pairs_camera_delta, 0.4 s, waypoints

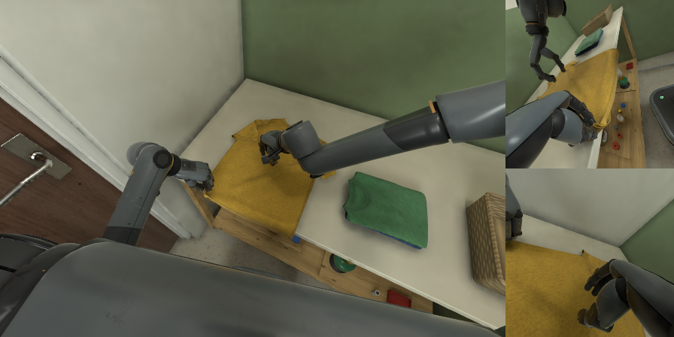R 56 -39 669, 0 54 84, -40 -77 50, 34, tips 17 22 124, 26 72 125, 6 72 124, -15 72 121. L -170 65 669, 0 54 84, -97 20 -13, 0, tips 17 -43 124, 25 -60 124, 6 -55 127, -13 -51 121. Base. Head 11 57. Camera 1403, 0 -54 -84

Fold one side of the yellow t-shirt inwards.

R: position x=-20 y=-51 z=+48 rotation rx=+0.3 ry=+0.0 rz=+0.1 grip=+1 thumb thumb_x=+0 thumb_y=-1 thumb_z=+0 index index_x=+0 index_y=+0 index_z=+0 middle middle_x=+0 middle_y=-1 middle_z=+0 ring ring_x=+0 ring_y=+0 ring_z=+0 | L: position x=+0 y=+0 z=+0 thumb thumb_x=+4 thumb_y=-29 thumb_z=-14 index index_x=-1 index_y=+13 index_z=-5 middle middle_x=+0 middle_y=+14 middle_z=-7 ring ring_x=+0 ring_y=-1 ring_z=+0 | base forward=+0 left=+0 turn_left=+0.0
